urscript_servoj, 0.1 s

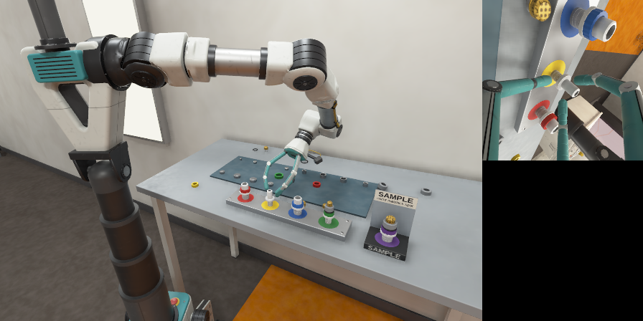R joints 43 87 -87 75 -63 95 15, 150 -495 65, -62 46 -63, -51 38 77, 39, tips 0 -25 199, 22 13 199, -22 13 199. Torso joints 506. Base. Camera -649 -550 561, 89 18 -42, 16 -98 -8
servoj([0.7437, 1.5188, -1.5261, 1.3150, -1.1003, 1.6535, 0.2615])
rq_move(199)
set_thumb([0.000, -0.025, 0.199])
set_index([0.022, 0.013, 0.199])
set_middle([-0.022, 0.013, 0.199])
set_torso([0.506])
set_base([0.000, 0.000, 0.0000])

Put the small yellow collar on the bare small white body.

servoj([0.8074, 1.4912, -1.4691, 1.2582, -1.1285, 1.7709, 0.2863])
set_thumb([0.000, -0.026, 0.199])
set_index([0.022, 0.014, 0.199])
set_middle([-0.023, 0.013, 0.199])
set_base([0.000, 0.000, 0.0002])
